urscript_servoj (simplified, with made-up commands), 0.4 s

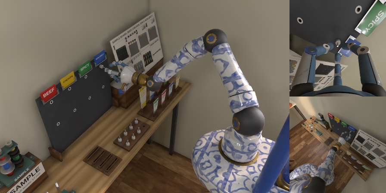R joints 44 53 47 110 -7 -54 -32, 744 -62 321, 100 -2 -6, 6 0 100, 27, tips 0 -22 147, 18 10 146, -19 11 147. Torso joints 589. Base. Camera 38 791 1088, 39 -65 -65, -86 -51 0
servoj([0.7639, 0.9184, 0.8226, 1.9213, -0.1243, -0.9395, -0.5610])
rq_move(207)
set_thumb([0.000, -0.022, 0.147])
set_index([0.018, 0.010, 0.146])
set_middle([-0.019, 0.011, 0.147])
set_torso([0.589])
set_base([0.000, 0.000, 0.0000])

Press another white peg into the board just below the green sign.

servoj([0.7959, 0.8606, 0.8272, 2.0301, -0.0940, -0.9578, -0.5530])
rq_move(202)
set_thumb([0.000, -0.023, 0.146])
set_index([0.020, 0.011, 0.146])
set_middle([-0.020, 0.012, 0.147])
